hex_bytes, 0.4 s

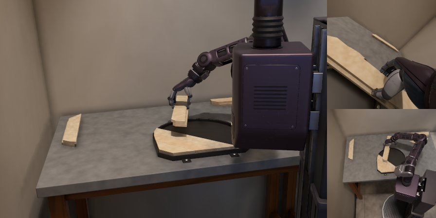R 45 440 1340, -7 99 -11, -99 -6 9, 43, tips 11 11 104, 17 67 105, 3 68 106, -11 68 102, -23 63 92. Base. Camera 527, -2 32 95, 100 5 0

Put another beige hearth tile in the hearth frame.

9A572B81680584F4DEA58800800800800800800800800800800800800800800800800800800
